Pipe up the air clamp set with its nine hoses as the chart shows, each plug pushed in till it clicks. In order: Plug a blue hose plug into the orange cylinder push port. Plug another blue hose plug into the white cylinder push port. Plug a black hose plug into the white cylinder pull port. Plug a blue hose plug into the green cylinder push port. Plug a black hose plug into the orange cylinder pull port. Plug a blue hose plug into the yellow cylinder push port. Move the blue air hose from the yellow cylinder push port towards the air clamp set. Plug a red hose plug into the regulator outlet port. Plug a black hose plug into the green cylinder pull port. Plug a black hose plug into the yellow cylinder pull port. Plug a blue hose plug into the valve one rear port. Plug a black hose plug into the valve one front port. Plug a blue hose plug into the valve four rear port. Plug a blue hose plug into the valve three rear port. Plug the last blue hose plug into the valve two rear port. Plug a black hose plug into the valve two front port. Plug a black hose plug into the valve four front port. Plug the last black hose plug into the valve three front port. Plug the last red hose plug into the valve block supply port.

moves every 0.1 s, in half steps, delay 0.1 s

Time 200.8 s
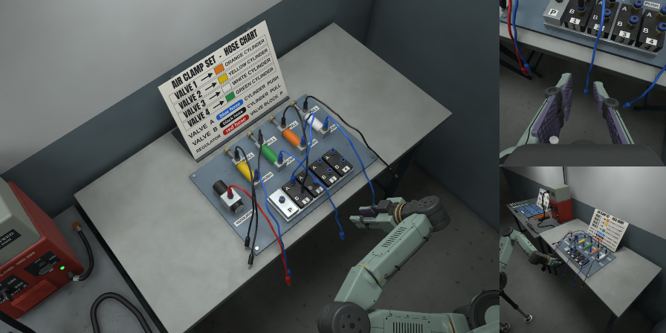C561 R568825387446578530551502586031e538773305

R528596520488472494500e517496604
R512596526490472496500e519506594
R498594526490474496500e511534576
R486594524492476496500e505552558
R478588518494482496500e500550534
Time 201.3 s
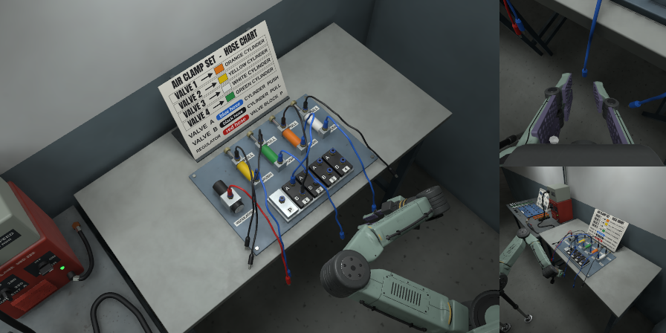C561 R575849392444582507527510596031e542776332

R474570510
R478546502
R488520500
hold
R500498500500500500500
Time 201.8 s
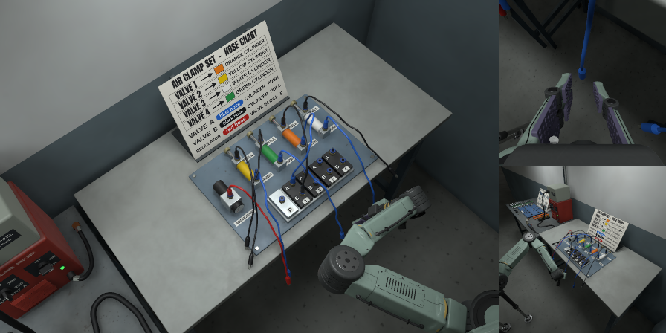C561 R570865394445583500520513597031e541785336

hold
R496506498
R486520498500500498500
R478532498500498496500
R474536498
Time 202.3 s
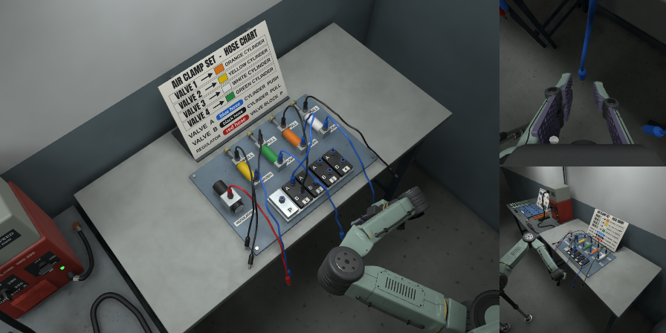C561 R568867394445584500520513597031e541786335

R476534498500500498500
R482530498e496508492
R486524498
R488516500
R494510500
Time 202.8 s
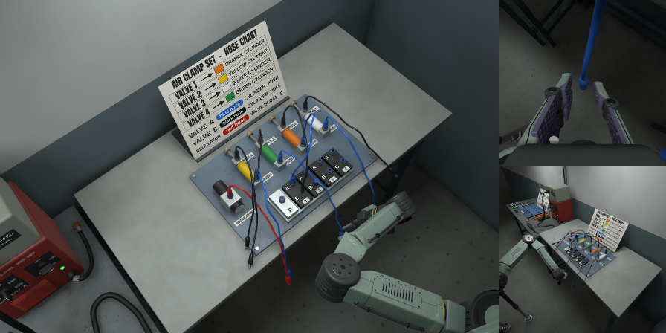C561 R563875394446584500519512597031e539790332

R498504500
hold
R500500500500500500469
hold
hold
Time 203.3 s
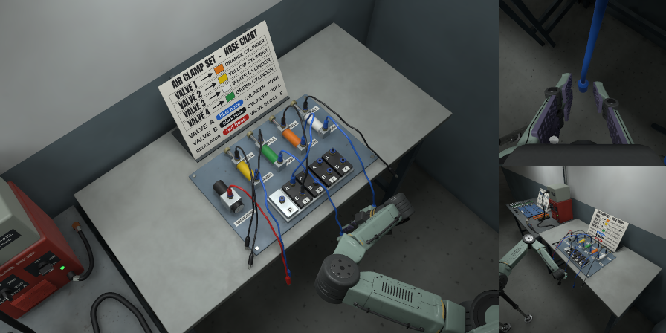C561 R562877394447585500519512597030e539791332

hold
hold
hold
hold
hold
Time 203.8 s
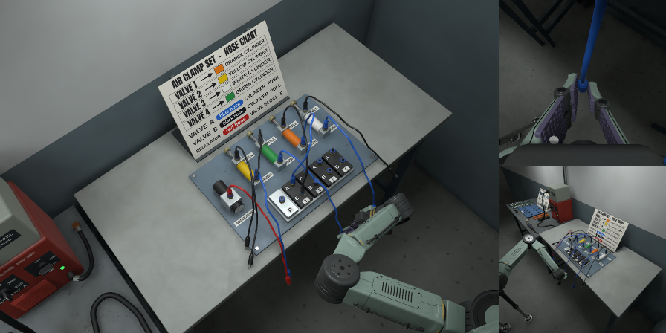C561 R562877394447585500519512597014e539791332

hold
hold
R506476492
R514450484
R518424484502504500500e500454478
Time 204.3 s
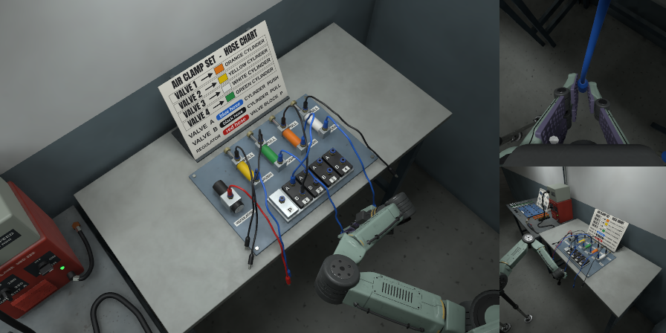C561 R562875394447585500519512597014e539790331

R518410488502508500500e502442472
R516400494504514500500e504438466
R514396500506518500500e506440460
R510392504506520502500e507442456
R508392508506522502500e509446456
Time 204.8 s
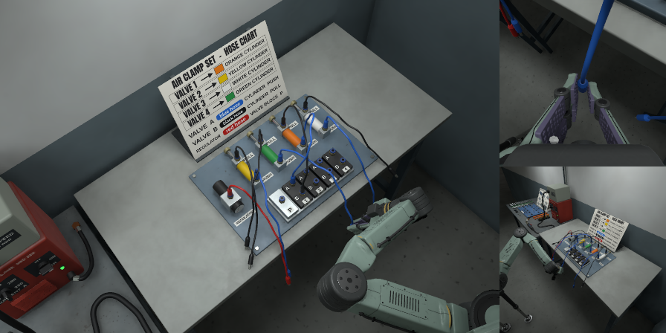C561 R567851391447584508529509595014e539776323

R506396516506522502500e512454460
R504396526506522504500e512460470
R498400540508522504500e512468480
R495410552508522504500e502496498
R489420568508522506500e494518518
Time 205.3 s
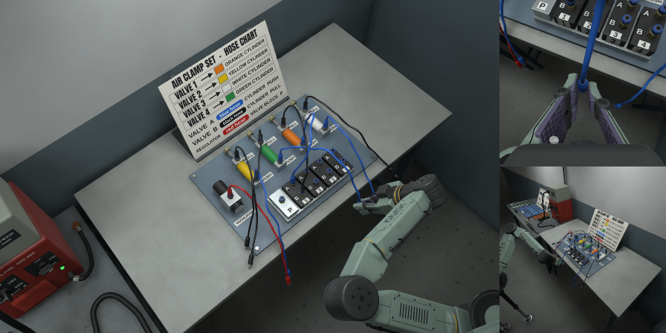C561 R568821398449582526549503587014e542764313

R485432580508522506500
R479444592508522506500
R477456596510522506500e506500534
R475466602510524508500e504508538
R471474604510524508500e497538548
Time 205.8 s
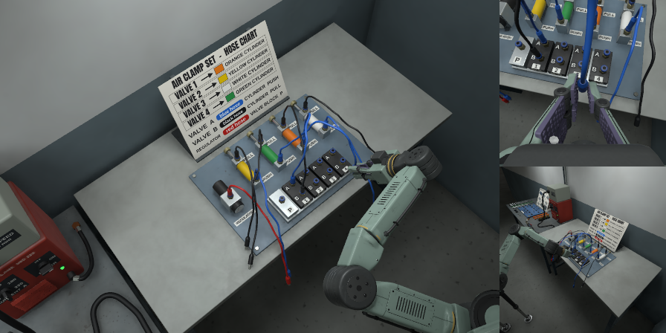C561 R564805420452578541565501576014e542766320

R465492600510522508500e493552546
R461512596510520508500e496544538
R461542574508514508500e494540524
R467566550506510504500e490546512
R478570528504506502500e490542502
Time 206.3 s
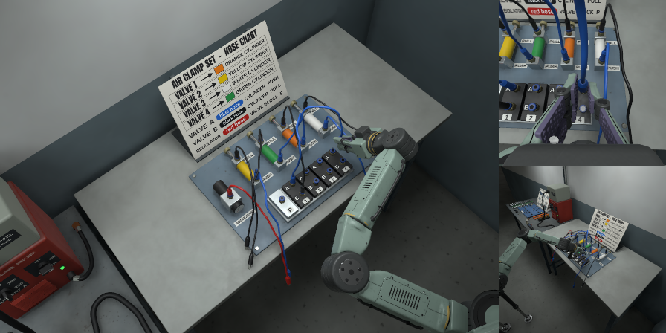C561 R555808443455572553577501564014e542776331

R490560512e492532500
R498534502
R500512498
hold
hold
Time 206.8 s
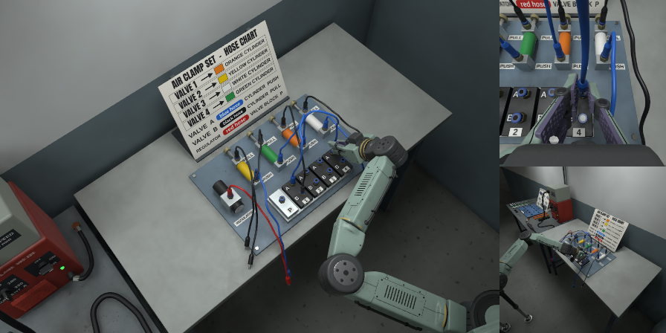C561 R553818446456571555578500563014e540782332

hold
R500504502
R500508502
R500510502500500498500
R500510502
R498510502
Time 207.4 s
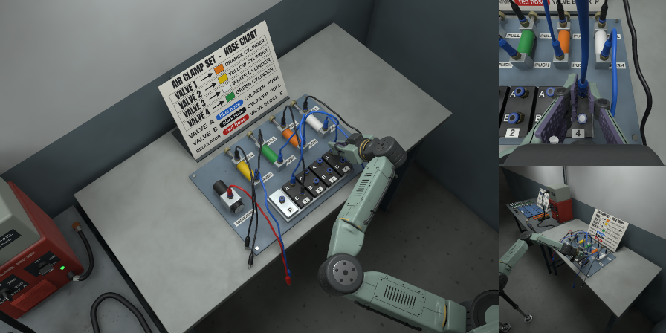C561 R553819446456571555578500563014e540783332

R500510500
R500510500
R500510500
R500512500
R500512500
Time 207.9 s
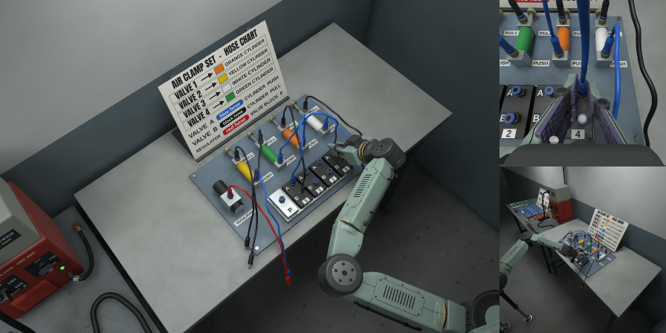C561 R553822446456571555578500563014e540785332

R500514500
R500514502
R500514502
R500516502
R500520502
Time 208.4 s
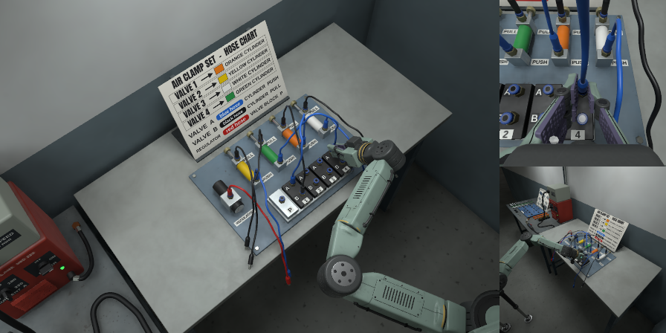C561 R553823446456571555578500563014e540786332

R500522502
R500522502
R500522502e500502500
R500526502
R500530502
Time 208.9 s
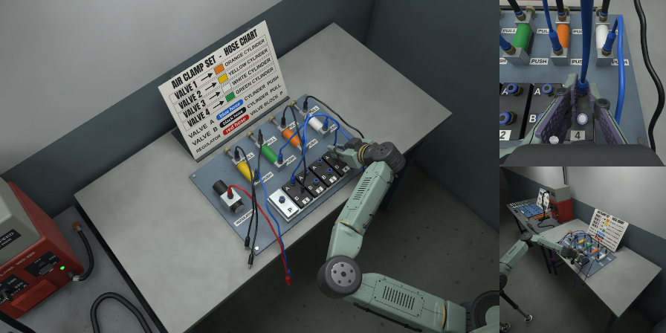C561 R553825446455570556578499563014e540786332

R500502502498500498500
hold
hold
R500502502
hold
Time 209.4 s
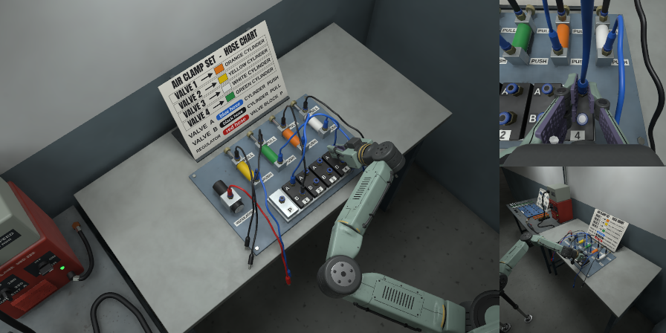C561 R553825446456570556578499563014e540786332

hold
R500498502498500498500
R500496502
hold
hold
R500496500500500500514
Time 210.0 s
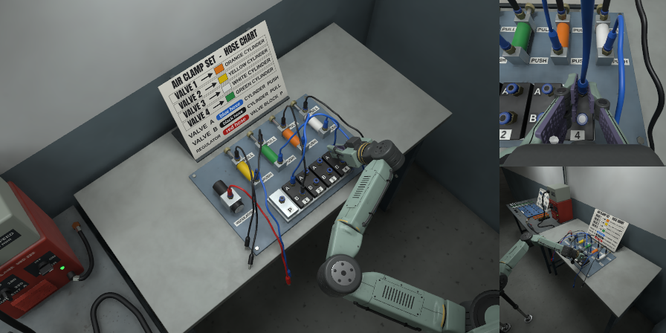C561 R553824446456571554578500563014e540786332

R500496500500500500511
R500498500
hold
hold
hold
R506492492
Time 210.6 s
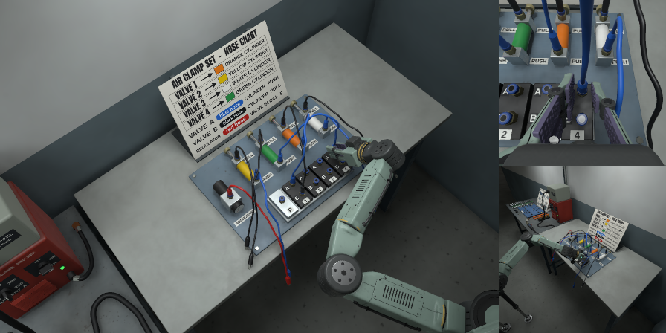C561 R553824446456571554578500563025e540786332

R516474480
R532458464
R549450447e500464476
R561456437498500498500e500464476
R571470429494500496500e500474480
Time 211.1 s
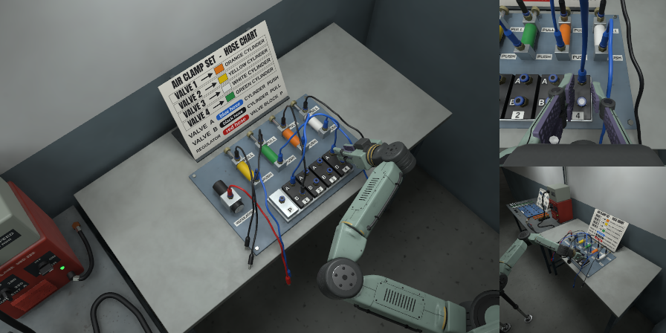C561 R560816439456571555578499563025e539781328

R577492427492500496506e502480488
R581510427492500494500e504486496
R583524429490500494500e502492504
R581534431490500494500e504498514
R579548437490500494500e504502522
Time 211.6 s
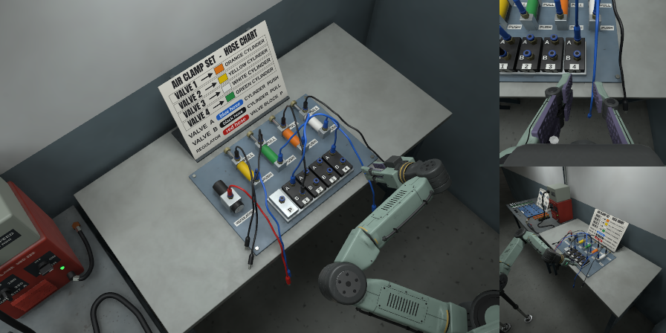C561 R579815419459576551578500563031e540776325

R577560441490500494500e504510530
R563572451490500494500e504518534
R550588465492500494500e502532534
R534602484490500494500e500542534
R512606504490500494500e500552528
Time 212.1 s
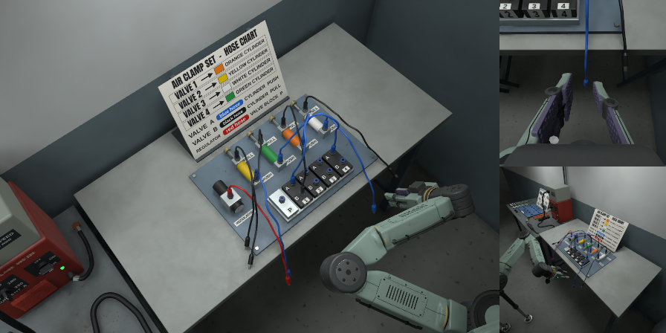C561 R597831405463581545578501562031e541780333

R496606518492500494500e496552516
R488604524494502494500e496552508
R482596526496502494500e496550504
R480576524498500496500e498540502
R484550518
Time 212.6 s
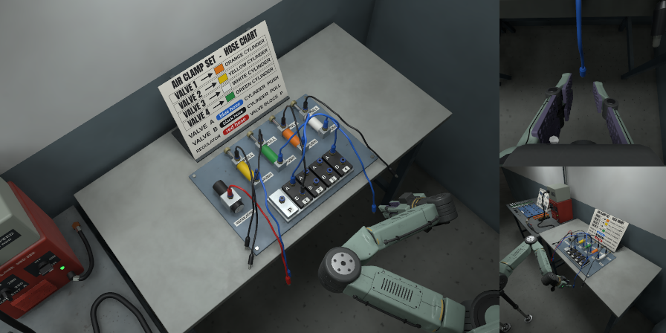C561 R597857408466585540578502562031e541794338

R492522510
hold
hold
hold
hold
R494512504
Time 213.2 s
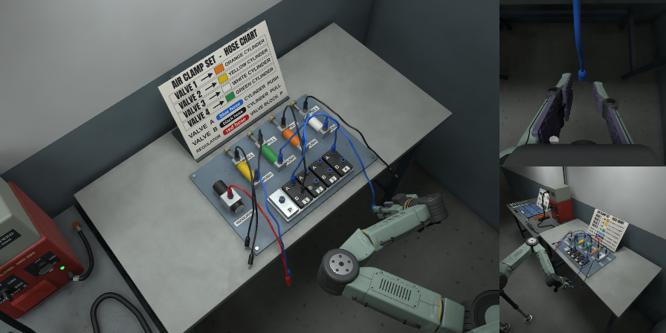C561 R595866412467586539578501562031e541797338

R488524510498500500500
R486532512
R488530512
R490526512
R490522510
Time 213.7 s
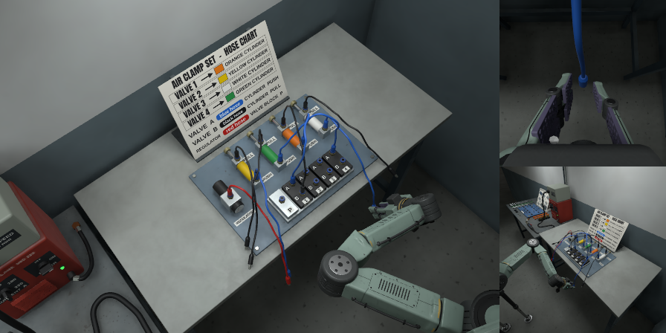C561 R592872414467586539578502562031e541800338

R494518508
R496512504e498500504
R498506502
hold
hold
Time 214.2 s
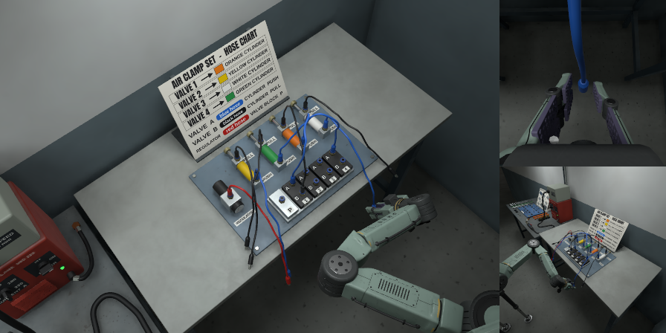C561 R590876416467586539578502562031e541802338

R500500500500500500469
hold
hold
hold
hold
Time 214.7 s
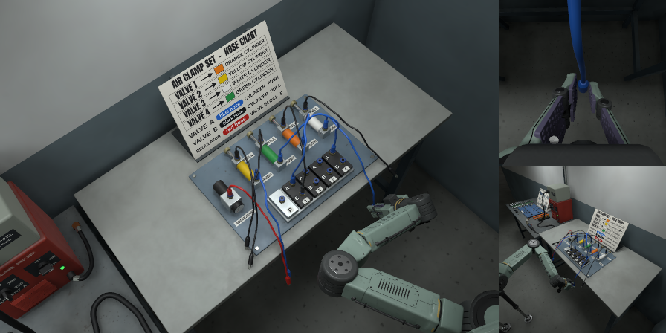C561 R590876416467586539578502562017e541802338

hold
hold
hold
hold
hold
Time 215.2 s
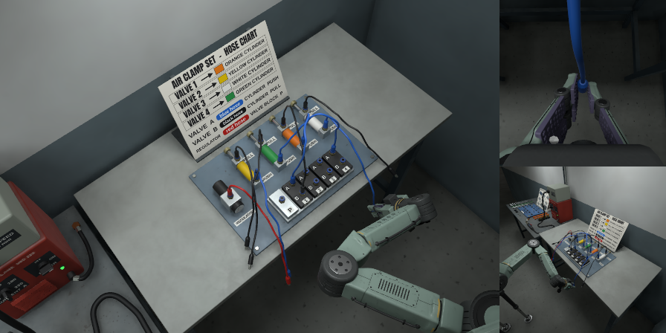C561 R590876416467586539578502562013e541802338

R506476492
R512450484
R512426480e496458490
R510410480502500502500e498448488
R504398482504500504500e498442484
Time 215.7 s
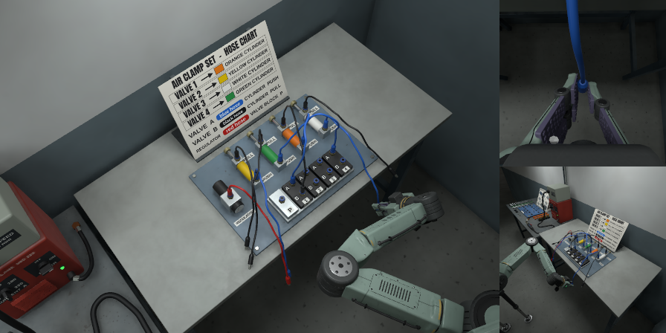C561 R592866413467586539578502562013e540797337

R498398486504500504500e498446480
R492392490506500504500e500444476
R488394492506500506500e500448474
R482396498506500506500e502452472
R472396502506500506500e502454468
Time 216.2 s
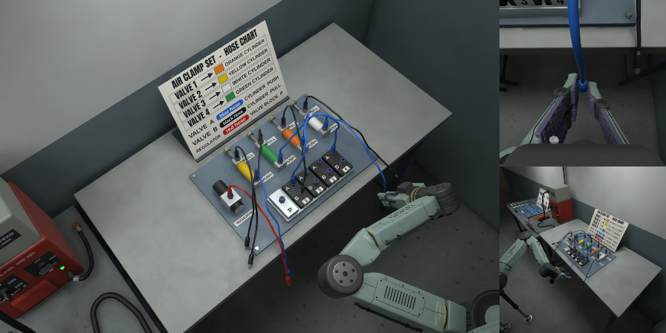C561 R591836409464582544578502562013e540783331

R460404510506498504500e500460462
R448410517506498504500
R434422525506500506500
R422434533508500506500
R416450539508500506500
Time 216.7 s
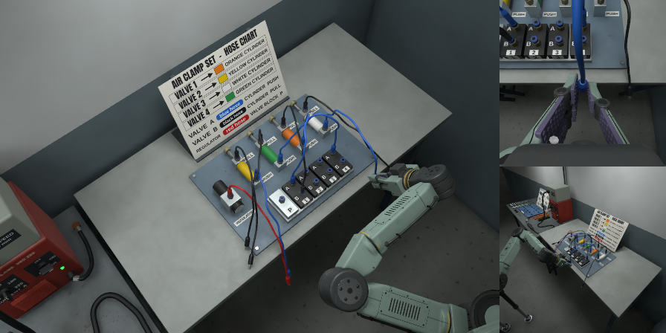C561 R578812414461578548578501562013e539774321

R412460541508500506500e496500476
R407468545508500506500e496502480
R409476547508500506500e496508490
R411492553508500506500e496516502
R417510555506500506500e496522512
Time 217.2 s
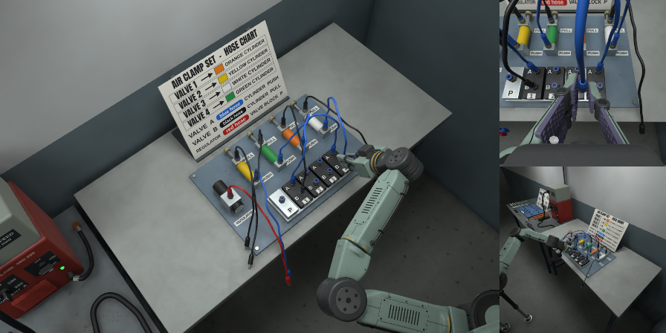C561 R554803426457574553578501563013e538775316

R435540553506500504500e494534516
R459564543e494540518
R480570526e494538512
R494558510e494530502
R502534502
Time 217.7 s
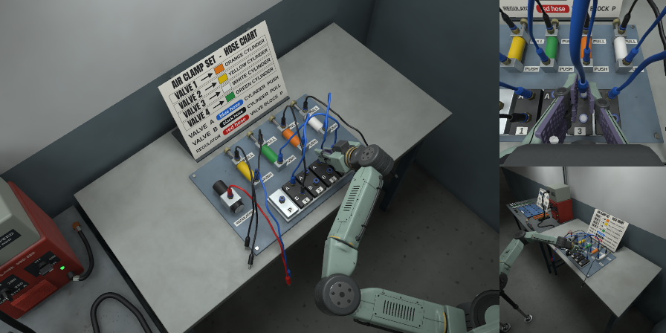C561 R542815437456571555578500563013e537783320

R502512500
hold
hold
hold
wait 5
R500504500
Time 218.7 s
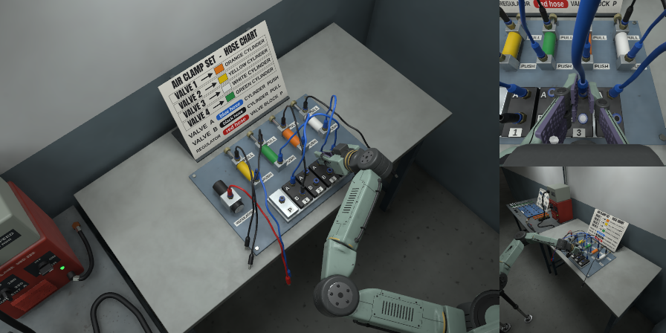C561 R542818437456571555578500563013e536785320

R500508502502500502500
R500510502
R500510500502500500500
R500510500
R500510500
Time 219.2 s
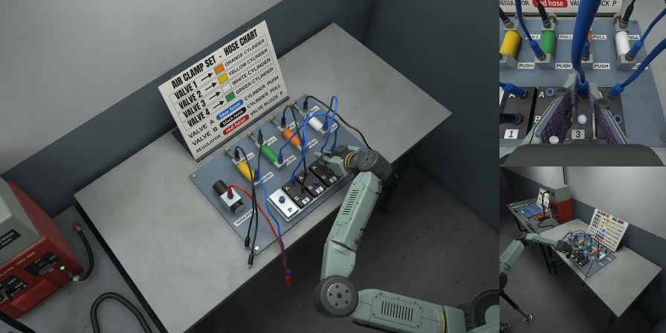C561 R542820437455570556578500562013e536787319

R500510500
R500510500
R500510500
R500512500
R500514500500500500500
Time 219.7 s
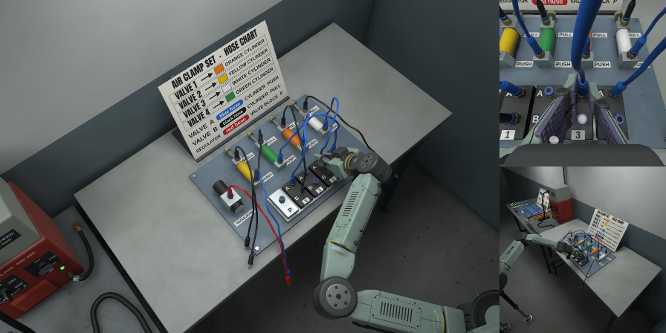C561 R542822437455570556578500563013e536788319

R500514500
R500514500
R498516502
R498520502
R498522502
